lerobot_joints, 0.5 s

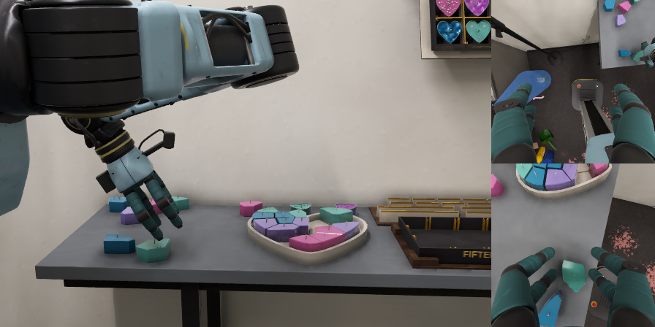R joints 93 29 -108 109 -108 99 59, 444 -163 915, 18 -46 -87, -93 -38 0, 50, tips 19 -33 131, 19 33 131, -19 31 131, -19 -32 131. L joints 128 60 -78 125 -57 110 -18, 323 201 1214, 20 0 -98, 0 -100 0, 112, tips 19 66 131, 19 -66 131, -19 -66 131, -19 66 131. Torso joints 704. Base. Camera -357 -456 1197, 96 18 -22, 19 -98 -1
{"right_j1.pos": 92.8, "right_j2.pos": 28.6, "right_j3.pos": -108.1, "right_j4.pos": 108.7, "right_j5.pos": -108.5, "right_j6.pos": 99.0, "right_j7.pos": 59.1, "right_grip.pos": 45, "right_thumb_x.pos": 18.6, "right_thumb_y.pos": -33.2, "right_thumb_z.pos": 131.2, "right_index_x.pos": 18.6, "right_index_y.pos": 33.0, "right_index_z.pos": 130.9, "right_middle_x.pos": -18.6, "right_middle_y.pos": 31.2, "right_middle_z.pos": 131.3, "right_ring_x.pos": -18.6, "right_ring_y.pos": -31.7, "right_ring_z.pos": 131.0, "left_j1.pos": 127.7, "left_j2.pos": 60.3, "left_j3.pos": -77.6, "left_j4.pos": 125.3, "left_j5.pos": -57.5, "left_j6.pos": 109.7, "left_j7.pos": -18.0, "left_grip.pos": 100, "left_thumb_x.pos": 18.6, "left_thumb_y.pos": 66.1, "left_thumb_z.pos": 131.0, "left_index_x.pos": 18.6, "left_index_y.pos": -66.1, "left_index_z.pos": 131.0, "left_middle_x.pos": -18.6, "left_middle_y.pos": -66.1, "left_middle_z.pos": 131.0, "left_ring_x.pos": -18.6, "left_ring_y.pos": 66.2, "left_ring_z.pos": 131.0, "t1.pos": 703.7, "forward.pos": 0.0, "left.pos": 0.0, "turn_left.pos": 0.0}

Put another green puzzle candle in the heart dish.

{"right_j1.pos": 89.8, "right_j2.pos": 27.5, "right_j3.pos": -110.2, "right_j4.pos": 107.0, "right_j5.pos": -111.5, "right_j6.pos": 96.6, "right_j7.pos": 60.2, "right_grip.pos": 47, "right_thumb_x.pos": 18.6, "right_thumb_y.pos": -34.2, "right_thumb_z.pos": 131.2, "right_index_x.pos": 18.6, "right_index_y.pos": 35.0, "right_index_z.pos": 130.9, "right_middle_x.pos": -18.6, "right_middle_y.pos": 34.2, "right_middle_z.pos": 131.3, "right_ring_x.pos": -18.6, "right_ring_y.pos": -34.7, "right_ring_z.pos": 131.0, "left_j1.pos": 127.7, "left_j2.pos": 60.3, "left_j3.pos": -77.6, "left_j4.pos": 125.3, "left_j5.pos": -57.5, "left_j6.pos": 109.7, "left_j7.pos": -18.0, "left_grip.pos": 100, "left_thumb_x.pos": 18.6, "left_thumb_y.pos": 66.1, "left_thumb_z.pos": 131.0, "left_index_x.pos": 18.6, "left_index_y.pos": -66.1, "left_index_z.pos": 131.0, "left_middle_x.pos": -18.6, "left_middle_y.pos": -66.1, "left_middle_z.pos": 131.0, "left_ring_x.pos": -18.6, "left_ring_y.pos": 66.1, "left_ring_z.pos": 131.0, "t1.pos": 703.7, "forward.pos": -0.1, "left.pos": 0.0, "turn_left.pos": 0.0}
